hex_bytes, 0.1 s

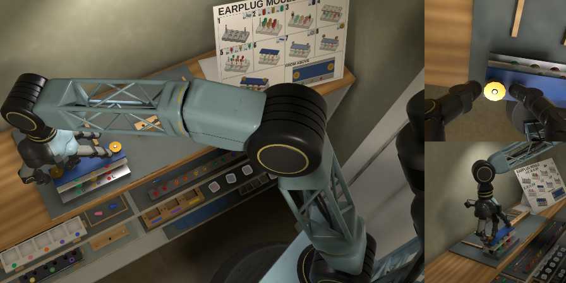R -243 998 473, 0 100 0, 80 0 60, 37, tips 0 -31 176, 30 122 159, 0 29 178, -30 120 161. Camera 1108, 11 86 50, 99 -12 0

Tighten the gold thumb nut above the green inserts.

8008008007FF7FF5E1C28800800800800800800800800800800800800
